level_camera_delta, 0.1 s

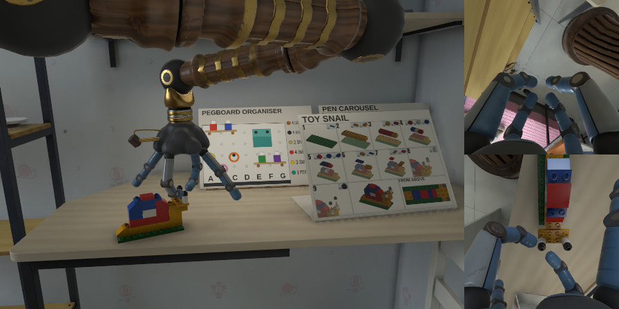R -125 279 787, 0 100 0, 37 0 93, 29, tips 0 -24 163, 142 0 161, 0 24 163, -139 0 164. L -800 79 756, 0 100 0, 99 0 -17, 30, tips 0 25 178, 25 0 178, 0 -25 178, -25 0 178. Camera 374, 0 23 97, 100 2 0

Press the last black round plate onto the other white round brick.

R500498500500500500511t500493500i503500497m500508500r493500494 L500500500500500500501i500500500m500500500r500500500
